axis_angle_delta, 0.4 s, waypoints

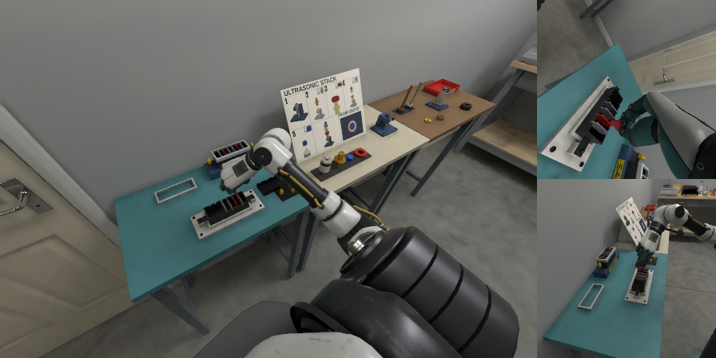R 472 -279 116, 45 -7 -89, 16 99 0, 0, tips 15 40 124, 23 54 125, 7 53 125, -10 42 56, -22 42 51. Base. Head -41 47. Camera 52 -58 653, 51 -45 -73, -66 -75 0

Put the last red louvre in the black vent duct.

position: 0.2 6.6 -2.8; rotation: 0.04 0.02 1.00 0.5; gripper: 0.0; thumb: 0.1 1.4 -0.5; index: -0.1 -0.5 -0.2; middle: -0.1 -0.7 -0.3; ring: -0.1 0.1 -0.1; little: 0.0 0.0 0.0
base: 0.0 0.1 0.0
